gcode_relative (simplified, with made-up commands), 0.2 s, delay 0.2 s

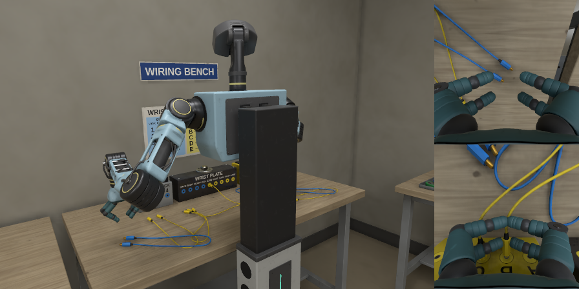R 454 -447 40, -9 0 -100, 0 100 0, 0, tips 19 -5 109, 19 7 109, -19 11 107, -19 -12 107. L 245 391 103, -8 0 -100, 0 100 0, 34, tips 19 25 110, 19 -25 110, -19 -25 110, -19 25 109. Base. Camera -791 663 574, 81 -55 -19, -56 -83 -3

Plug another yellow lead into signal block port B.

T1 G91 G1 X3.4 Y0.1 Z0.4
T2 G91 G1 X-0.8 Y0.1 Z0.2 A0.0 B0.0 C0.0 S34.2
